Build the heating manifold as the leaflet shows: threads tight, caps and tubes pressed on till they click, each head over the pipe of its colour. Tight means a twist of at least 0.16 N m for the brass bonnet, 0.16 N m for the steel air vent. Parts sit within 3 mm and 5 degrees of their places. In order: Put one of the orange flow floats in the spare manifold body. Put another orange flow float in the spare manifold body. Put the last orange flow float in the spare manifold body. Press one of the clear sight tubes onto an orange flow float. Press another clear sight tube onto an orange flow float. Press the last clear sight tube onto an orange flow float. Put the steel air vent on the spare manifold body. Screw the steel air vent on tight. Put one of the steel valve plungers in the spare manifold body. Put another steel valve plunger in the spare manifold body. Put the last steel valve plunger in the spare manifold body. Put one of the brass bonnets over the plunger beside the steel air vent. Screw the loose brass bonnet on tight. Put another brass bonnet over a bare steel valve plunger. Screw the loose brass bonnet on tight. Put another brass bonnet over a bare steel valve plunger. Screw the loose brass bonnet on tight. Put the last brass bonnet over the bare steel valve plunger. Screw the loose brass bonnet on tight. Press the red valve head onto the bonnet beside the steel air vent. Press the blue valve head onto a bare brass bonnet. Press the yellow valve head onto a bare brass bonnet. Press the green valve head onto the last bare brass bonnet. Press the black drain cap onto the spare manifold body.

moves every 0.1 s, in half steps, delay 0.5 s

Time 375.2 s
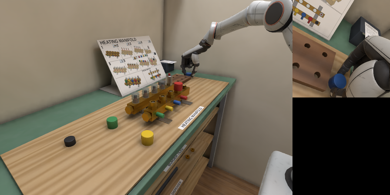C524 R569571505500600500432500573015t521540676i523591678m509562601r486557590l470556581e606493383

R473426425m500500496r499501496l500501497
R466446408m500501496l500501497
R460466400
R456480399m500502498r500502498l500501498
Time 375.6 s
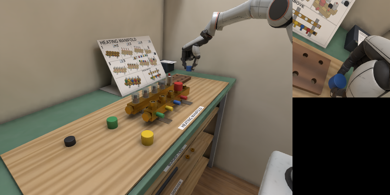C524 R567556503500600500432500573015t521541676i522591678m509562596r486557585l470558577e606490380

R456490399
R457498398
R457500395r499502499
R459500396
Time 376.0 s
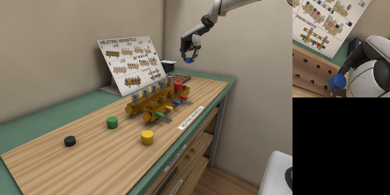C524 R561542486500600501432499573015t521541676i522591678m510563591r486558581l469559573e605478365

R459498396
R460498397
R457498395497500500500
R459500399
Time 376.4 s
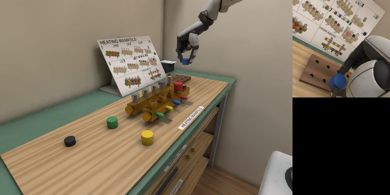C524 R552540464500600501432499573016t521541676i522591678m510564589r486560579l469560572e606469346

R460500397
R461498393
R460498395
R457500395
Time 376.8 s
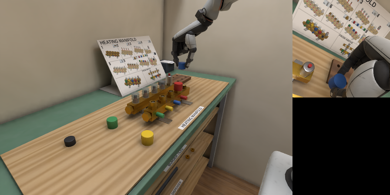C524 R542540441500600501432499573016t521541676i522591678m510564589r485561579l469560572e609464328

R460510403
R465526413
R475538438
R487538470
